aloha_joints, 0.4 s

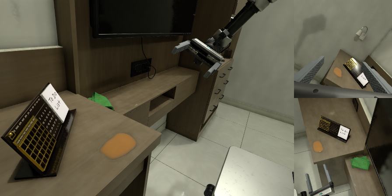R joints 40 51 24 105 56 82 8, 460 104 984, -4 100 -8, 91 7 41, 115. Torso joints 155. Camera 283 644 1095, 47 -78 -42, -83 -55 10
[0.693, 0.889, 0.426, 1.841, 0.983, 1.437, 0.137, 0.90, 0.155]

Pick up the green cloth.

[0.654, 0.907, 0.417, 1.862, 1.205, 1.218, 0.218, 0.90, 0.155]
